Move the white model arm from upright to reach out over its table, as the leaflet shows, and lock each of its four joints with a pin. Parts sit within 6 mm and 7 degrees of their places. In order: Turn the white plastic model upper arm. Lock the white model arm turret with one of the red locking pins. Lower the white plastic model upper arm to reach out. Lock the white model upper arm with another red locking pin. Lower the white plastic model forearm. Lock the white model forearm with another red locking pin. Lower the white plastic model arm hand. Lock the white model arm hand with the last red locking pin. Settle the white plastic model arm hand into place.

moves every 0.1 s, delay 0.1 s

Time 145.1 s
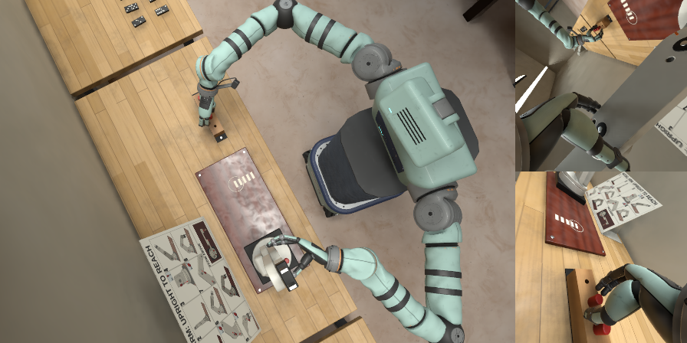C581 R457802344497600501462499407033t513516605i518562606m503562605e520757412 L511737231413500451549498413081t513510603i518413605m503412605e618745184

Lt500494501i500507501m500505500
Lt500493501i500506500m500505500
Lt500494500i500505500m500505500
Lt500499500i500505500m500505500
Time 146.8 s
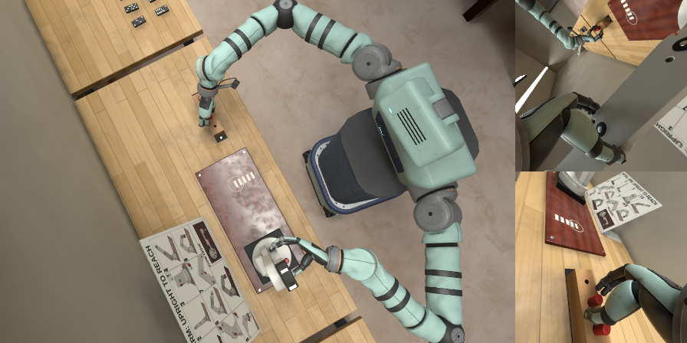C581 R457802344497600501462499407033t513516605i518562606m503562605e520757412 L511737230413500451549498413066t513502605i517423605m503423605e618745184

R501499501 L499499505497500499500
L499499507497500498500
L498500509496500497500
L497500510494500497500
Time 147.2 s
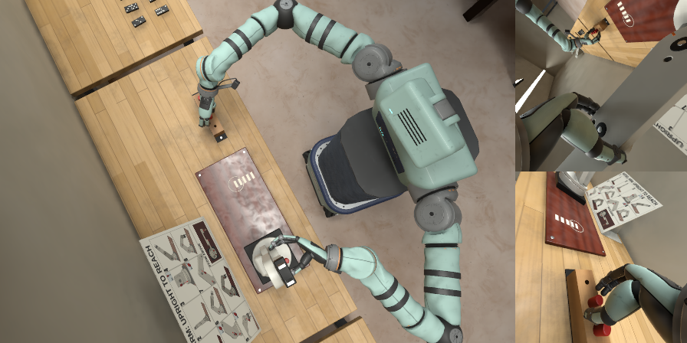C581 R457802344497600501462500407033t513516605i518562606m503562605e520757412 L510737232413500451549492413066t513502605i517424605m503424605e615744184

L496501511494500497500
L495501512493500496500
L494501513493500496500t500463497m501511499
L494502513492500496500
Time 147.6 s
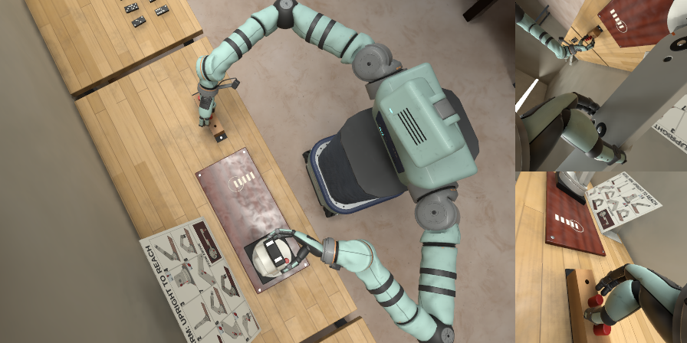C581 R457802344497600501462500407033t513516605i518562606m503562605e520757412 L508738236413499451548481414066t513502605i517424605m503424605e609744185

L494503514492500495500
L494503514492500495500
L494503513492500495500
L494504513492500495500
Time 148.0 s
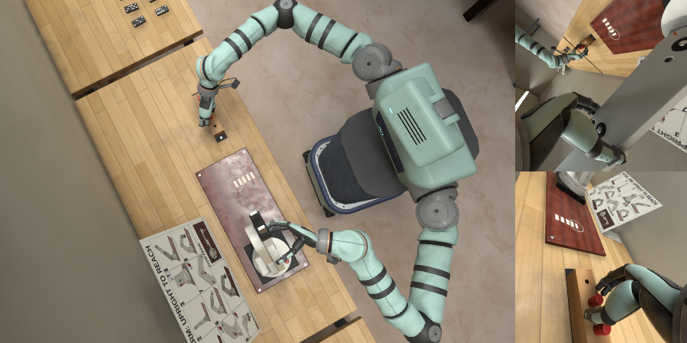C581 R457802344497600501462500407033t513516605i518562606m503562605e520757412 L505740242413499451546466418066t512502604i517424605m503424605e601743187

L494505513491500496500
L494505513491500496500
L495504513492500495500
L495504512492500495500
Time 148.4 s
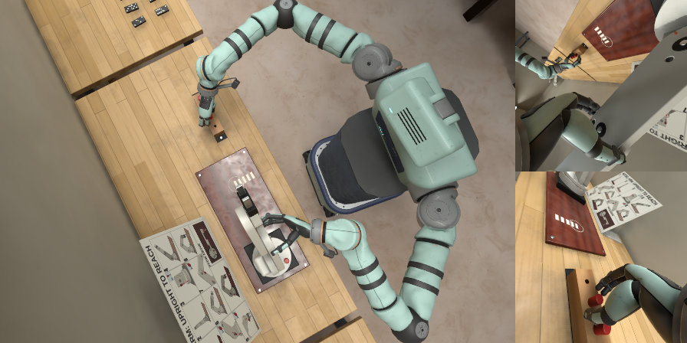C581 R457802344497600501462500407033t513516605i518562606m503562605e520757412 L502742246413499451544455422066t512502605i517424605m503424605e593742190

L496504511492500496500
L496505512492500496500
L496506512492500495500
L496507512492500495500
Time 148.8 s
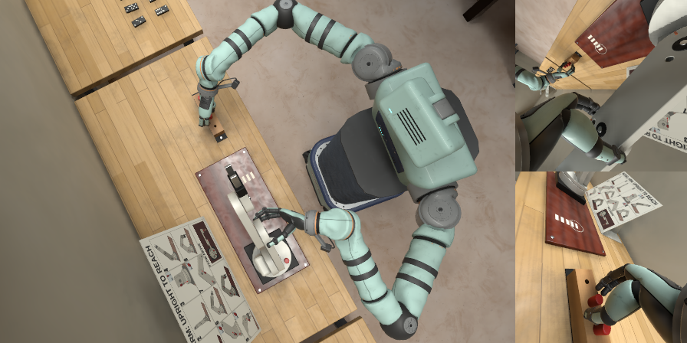C581 R457802344497600501462500407033t513516605i518562606m503562605e520757412 L500746250413499451540442429066t513502605i517424605m503424605e586740193

L496507511492500496500
L497506511492500496500
L497506510493500496500
L498506509493500496500
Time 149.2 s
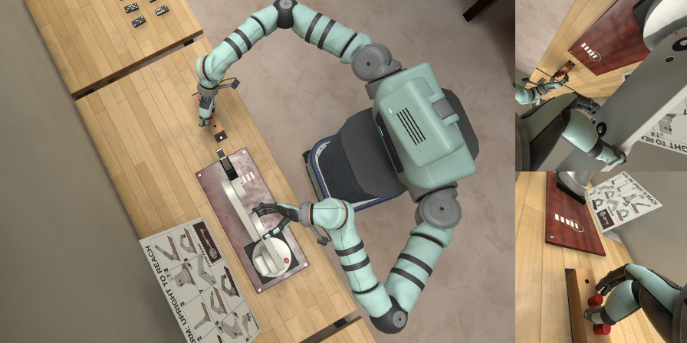C581 R457802344497600501462500407033t513516605i518562606m503562605e520757412 L498749254413499451537433436066t513502605i518424605m503423605e580739197

L499505507494500497500
L499503506495500497500
L500503506495500497500
L500503505496500498500
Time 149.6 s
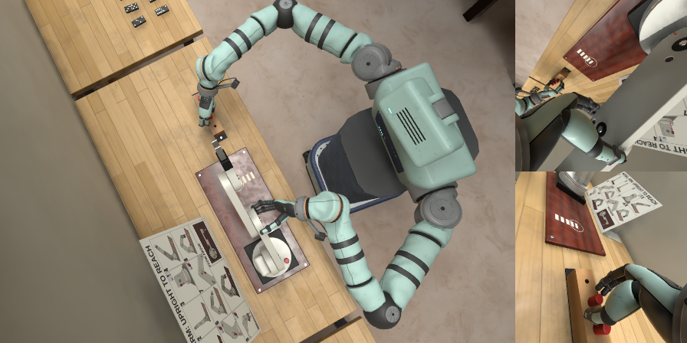C581 R457802344497600501462499407033t513516605i518562606m503562605e520757412 L497751255413499451534426442066t513502605i517423605m503424605e576739200

L500502504497500499500
L500501504497500499500
L500501503
L501500503499500499500
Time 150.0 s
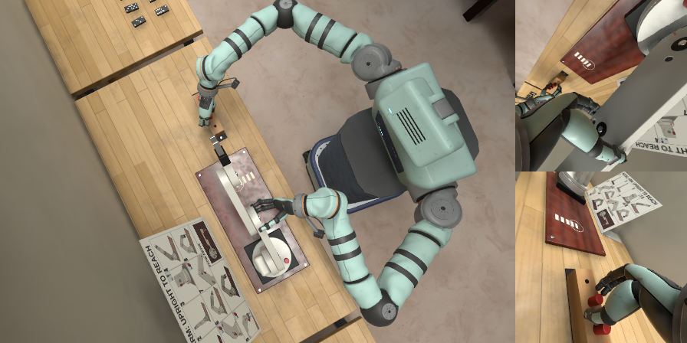C581 R457802344497600501462499407033t513516605i518562606m503562605e520757412 L497753256413498451532424444066t514502605i517423605m503424605e575739201

L501500502499500499500
hold
L501499501499500500500
hold
hold
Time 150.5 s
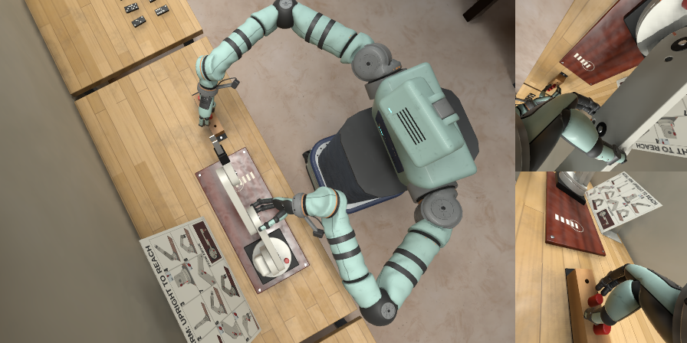C581 R457802344497600501462499407033t513516605i518562606m503562605e520757412 L497753257413499452532423445066t514502605i517423605m503424605e574738201

Rt500507500i500493500m500495500 Lt498464497i500523498
Rt500512500i500489500m500489500
R502499500t500504499i500497499m500499500
Rt500508498i500495498m500497499
Rt500503500i500497500m500496500
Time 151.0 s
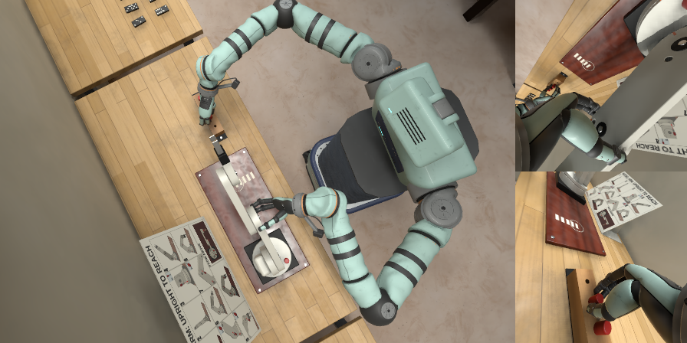C581 R457803344497600501462499407018t513525604i518555605m503557605e520757412 L497753257413499452532423445066t514502605i518423605m503424605e574738201

Rt500501500i500498500m500498500
Rt500504499i500497500m500499500
Rt501508497i500495498m500499499
hold
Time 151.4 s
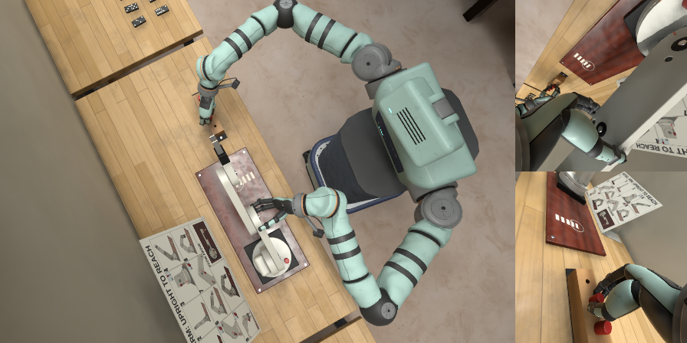C581 R457803344497600501462499407012t513527604i518551605m503554605e520757412 L497753257413499452532423445066t514502605i518423605m503424605e574738201

Rm500497499
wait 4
Ri499496499
Rt500507498
hold
Rt501508498
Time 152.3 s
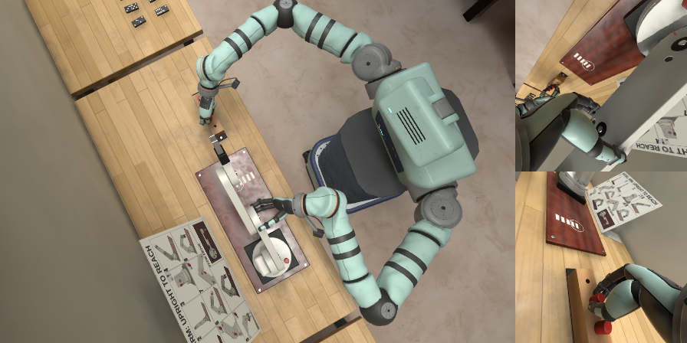C581 R457803344497600501462499407010t513528603i517550604m503551604e520757412 L497753257413499451532423445066t514502605i518423605m503424605e574738201

hold
Ri500495499 Lt497464497m501512499
hold
hold
